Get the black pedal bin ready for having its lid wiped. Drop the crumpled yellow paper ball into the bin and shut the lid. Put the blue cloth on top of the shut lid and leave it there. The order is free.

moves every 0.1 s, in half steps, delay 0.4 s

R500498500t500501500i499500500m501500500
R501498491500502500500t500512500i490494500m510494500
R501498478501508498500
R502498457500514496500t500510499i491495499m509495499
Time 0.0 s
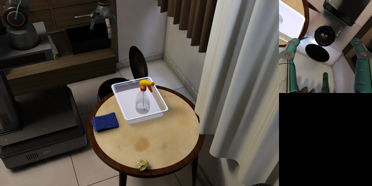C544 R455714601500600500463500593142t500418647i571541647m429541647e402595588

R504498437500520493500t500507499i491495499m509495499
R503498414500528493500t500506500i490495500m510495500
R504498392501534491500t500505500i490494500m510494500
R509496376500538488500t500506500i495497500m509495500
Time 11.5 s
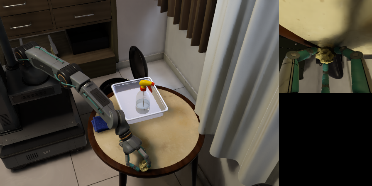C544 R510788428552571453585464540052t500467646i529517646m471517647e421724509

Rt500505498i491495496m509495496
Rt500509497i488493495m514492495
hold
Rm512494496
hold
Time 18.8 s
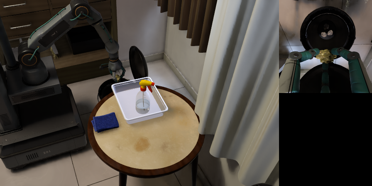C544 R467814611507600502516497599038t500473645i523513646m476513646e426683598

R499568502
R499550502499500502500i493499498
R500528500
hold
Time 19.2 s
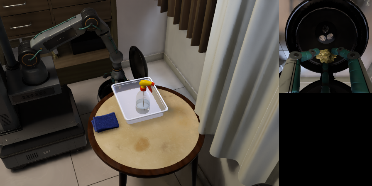C544 R469833613502600501515499599038t500473645i524513646m476513646e435702602

hold
hold
hold
hold
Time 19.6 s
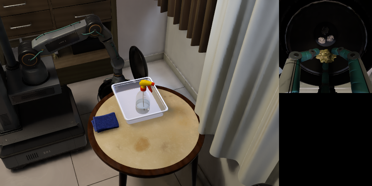C544 R469846613500600500514500599038t500473645i524513646m476513646e438711603

hold
R499498497
hold
hold
R500498500
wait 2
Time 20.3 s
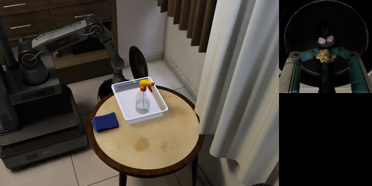C544 R469846613500600500515500599038t500473645i524513646m476513646e438711603

Rt500503499i496500499m505496498
Rt500499500i499500500m501500500
Rt500498500i502501500m498501500
Rt500496500i504502500m497502500
Rt500489501i511506500m491506500
Rt500482501i517510500m484510500
Rt500485501
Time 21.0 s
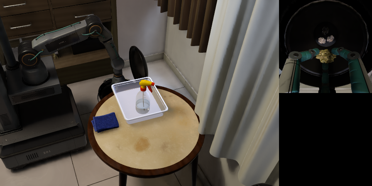C544 R469846613500600500515500599040t500472645i524513646m475514646e438711603

Rt500491500m491505500
Rt500496500
hold
hold
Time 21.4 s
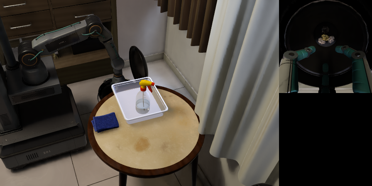C544 R469846613500600500515500599068t500458646i537521646m464521646e438711603

hold
R498484499
R498468499
R500444500500502500500
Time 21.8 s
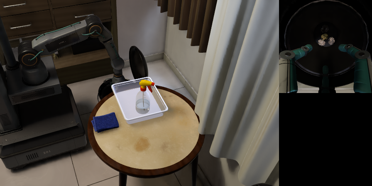C544 R469846613500600500515500599081t500452646i542524646m458524646e438711603

R500426500500504500500
R503404499500506500500
R501388498501506498500
R504378500501506498500
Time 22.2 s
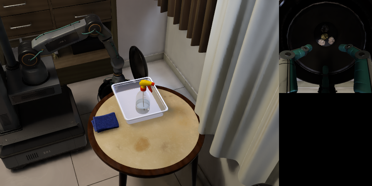C544 R469843613500600500515500599081t500452646i542524646m458524646e438709603

R506378501501504498500
R505378503501504498500
R504380505501504498500
R504380505502504497500
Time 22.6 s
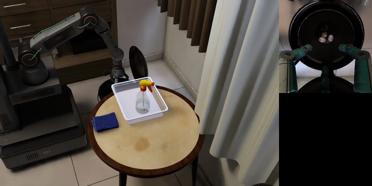C544 R469826613501600500518500598081t500452646i542524646m458524646e433697601

R505380503
R507380504502502497500
R513380505500500496500
R523382508501500494500
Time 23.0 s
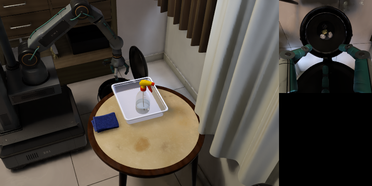C544 R470805614503600501521498598081t500452646i542524646m458524646e424681598

R532386512502500492500
R541390517502498492500
R553398521503498490500
R569414528504498489500
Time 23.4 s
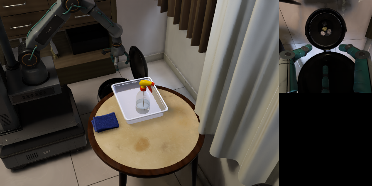C544 R472784614506600502521497598081t500452646i542524646m458524646e414669595

R584432534505498487500
R586454535504498489500
R578472533503500490500
R563486527502500492500
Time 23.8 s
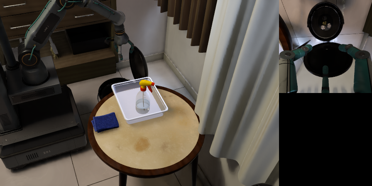C544 R480765618511599503520494598081t500452646i542524646m458524646e408664594

R547494518502500492500
R527496509
hold
hold
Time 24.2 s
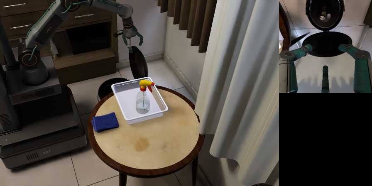C544 R495757624517598506519491598081t500452646i542524646m458524646e413668596

hold
hold
R500504500
R500510500500498500500
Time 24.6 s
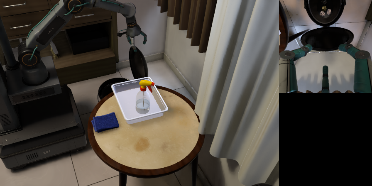C544 R500757625520598506519490598081t500452646i542524646m458524646e416672597

R499518502
R499522502500498500500
R502530501500496500500
R503536502
R503540502500496500500
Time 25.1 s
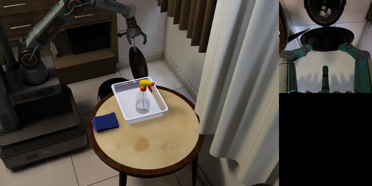C544 R500758626520598506518490598081t500452646i542524646m458524646e416672597

R504540505500496500500
R502534504498496499500
R502530504
R501522503500498500500
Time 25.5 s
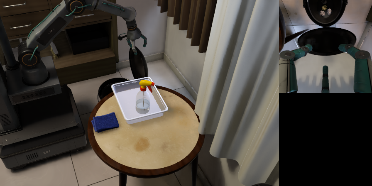C544 R500764626519598507517490598081t500452646i542524646m458524646e418674598

R501516503500498500500
R500508500
R500504500
hold
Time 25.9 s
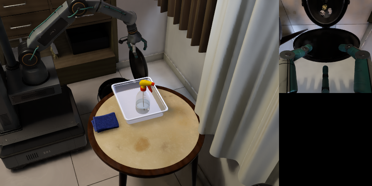C544 R501770627519598506515491598081t500452646i542524646m458524646e420677599

hold
hold
R495498497
R488498493501500498500
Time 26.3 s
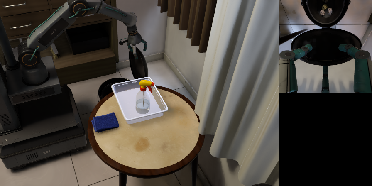C544 R501772627519598506514491599081t500452646i542524646m458524646e421678599

R482500492
R476500489
R469502487
R462504485501500498500
R461504484
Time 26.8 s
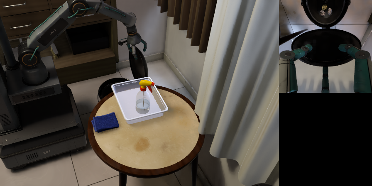C544 R500772627520598507514490599081t500452646i542524646m458524646e421677599

R462506485
R463508484501502498500
R463510484
R462510483
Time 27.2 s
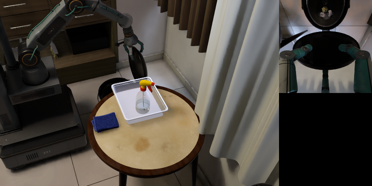C544 R495773624521598507514490599081t500452646i542524646m458524646e417673598

R462510483499500497500
R463512484
R463514484
R463518484501500498500
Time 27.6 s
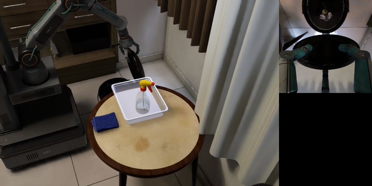C544 R488775622522597508514489598081t500452646i542524646m458524646e414669596

R465516485
R465518485
R465518485501502498500
R467520486
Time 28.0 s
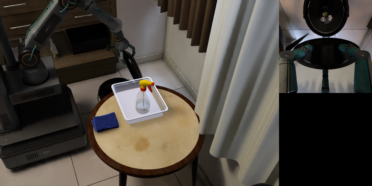C544 R482777619523597507514489598081t500452646i542524646m458524646e410666595

R466522487
R468524488501500498500
R469526487
R471522486501500498500
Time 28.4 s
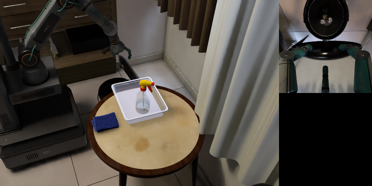C544 R475781616524597508515488598081t500451646i542524646m458524646e408664594

R476518486
R483514490
R489510496
R492506498
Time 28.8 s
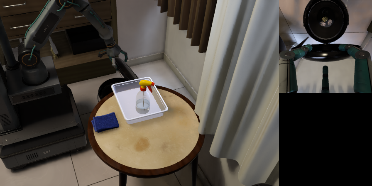C544 R470785614525596508515488598081t500451646i542524646m458524646e407663594

hold
hold
hold
Rm493504500
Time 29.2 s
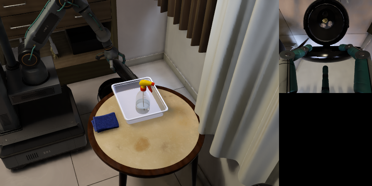C544 R467788613525596508515487598081t500451646i542524646m458524646e408663593

Rm494504500
Rm493504500
Rm493504499
Rm493504499
Rm493504499
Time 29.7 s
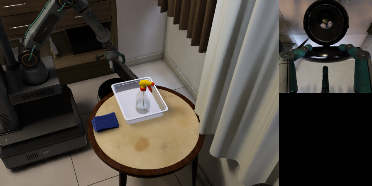C544 R467788613525596508515487598084t500451646i542524646m455526646e408663593

hold
Rm497502500
Rm498502500
Rm498501500
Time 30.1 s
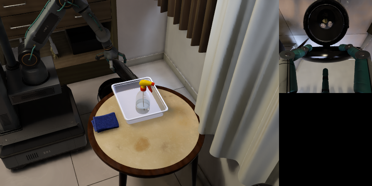C544 R467788613525596508515487598090t500451646i542524646m447531646e408663593

Rm498501500
Rm498501500
Rm498501500
Rm498501500
R495504497499500497500m498501500
R490508494m498501500
R480516491500500496500m498501500
R474522490503502495500m498501500
R469528487m498501500
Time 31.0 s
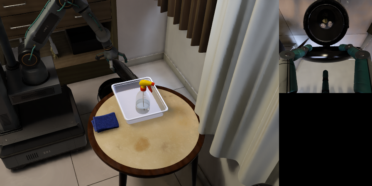C544 R467788613525596508515487598095t500451646i542524646m440534646e408663593

R469530487503502495500m498501500
R470530488m498501500
R472528489500500496500m498501500
R472530489500500496500m498501500
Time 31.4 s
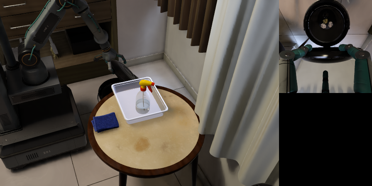C544 R464791611528596509515487598097t500451646i542524646m438536646e408663593

R474530490500500496500m498501500
R474532490502500497500m498501500
R475534491502500497500m498501500
R475536491502502497500m498501500
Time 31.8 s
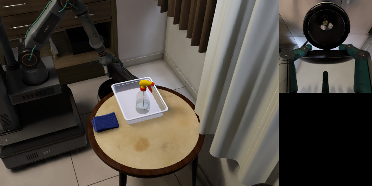C544 R459796609530595510515485598098t500451646i542524646m436537646e409664594

R478538490m498501500
R480538491500500496500m498501499
R480538491500500496500m498501499
R480536491
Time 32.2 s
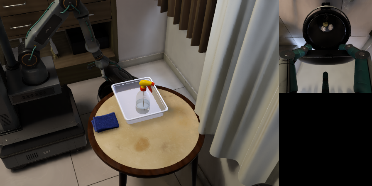C544 R454802608533594510515484598101t500451646i542524646m433539646e413667595

R482534492502500497500m499501500
R482536492502502497500
R482538495502502497500m499501500
R482540495502500497500m499501500
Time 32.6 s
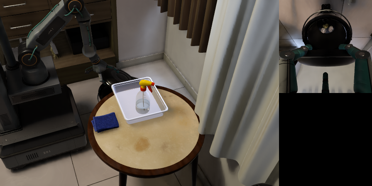C544 R450809606535593510515484597102t500451646i543524646m431540645e418673596

R484540496500500496500m498501500
R485540494
R487538495m498501499
R487540495m497501499
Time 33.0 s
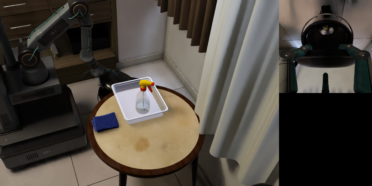C544 R447816605537592511515482597104t500451646i543524646m429541645e423679597

R489540496
R490540494
R491538495m498501499
R491534495500498500500
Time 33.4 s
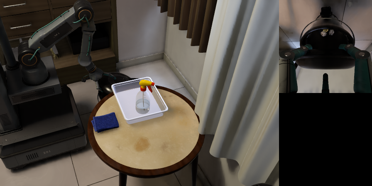C544 R445823604539592511515482597105t500451646i543524646m427542644e428687599

R495526497
R497514498m499501500
hold
Rm499501500
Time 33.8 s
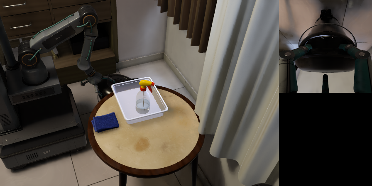C544 R443830603539592511515482597107t500451646i543524646m424543643e433696600

Rm498501499
hold
R500500500
R499504497499500497500
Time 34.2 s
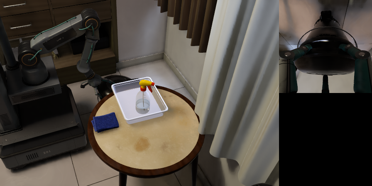C544 R442834603539592511514482597109t500451646i543524646m422545643e435700601

R499508497
R498512496
R498514496501500498500
R497512498502500497500
R497510498
R494506499
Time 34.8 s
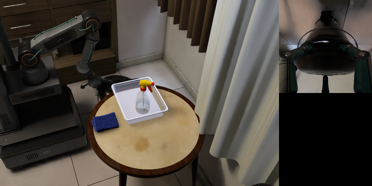C544 R442835602540591511514482597110t500451646i543524646m421546642e435701601

R494506499
R495504497
R495504497
R495504497
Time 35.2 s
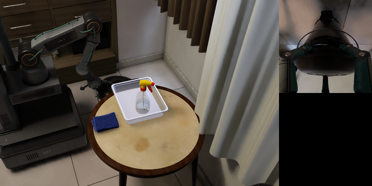C544 R441838602541590512514481597110t500451646i543524646m421546642e437705601

R495504497
R495504497
hold
R495500497
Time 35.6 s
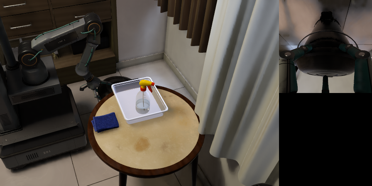C544 R440839602541590512514481597110t500451646i543524646m421546642e438707601

R493498496
R491498495
R491496495
R487494495498502503500
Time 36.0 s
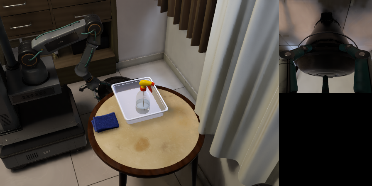C544 R440839601541590512513481597110t500451646i543524646m421546642e438708601

R484492496
R488492497500500504500
hold
hold
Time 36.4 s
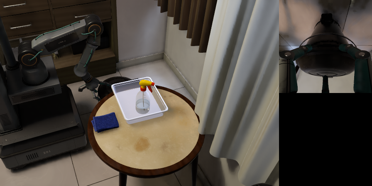C544 R438839601541590512514481597110t500451646i543524646m421546642e438708600

hold
R501484498498500503500t500485501i517510501m516491505
R503468499498500508500t500473501i522513501m511494505
R504444500494500515500i521513500
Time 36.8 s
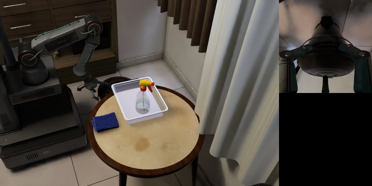C544 R436838600539591511514482597110t500451646i543524646m421546642e438707600

R506426501493500521500t500487499
R508402502492500526500t500494499i505503499
R506386501492500530500
R505378499492500530500
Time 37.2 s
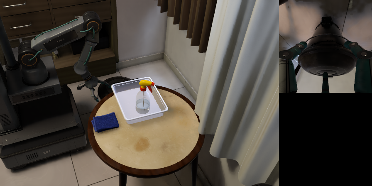C544 R437835600536593510515483597129t500431648i560534648m431540646e437703600

R503376495493500528500
R504376493493502524500
R504374489495504520500
R506374478497506517500
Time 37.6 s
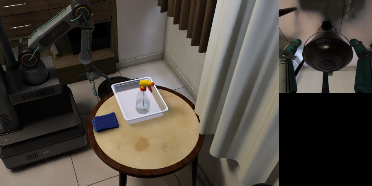C544 R437821600524597506517489598141t500422647i567539647m432539647e425682597

R508376463497508514500
R510384446497510512500
R515394433497514510500
R520408417498518508500
